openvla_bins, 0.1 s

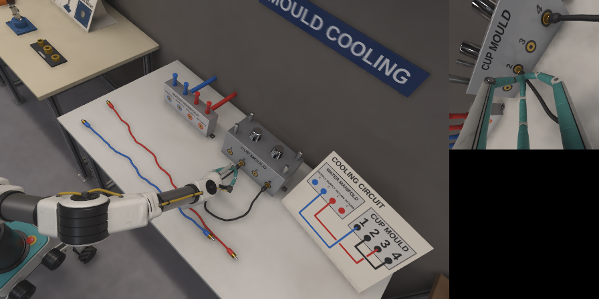R 38 82 1159, 53 -23 82, -45 74 50, 0, tips 0 -2 199, 8 1 200, -8 1 199. Base. Camera 1030, 18 -56 -81

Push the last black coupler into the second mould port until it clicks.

128 128 128 128 128 128 18 128 121 129 134 132 129 122 132 129 128 128 128
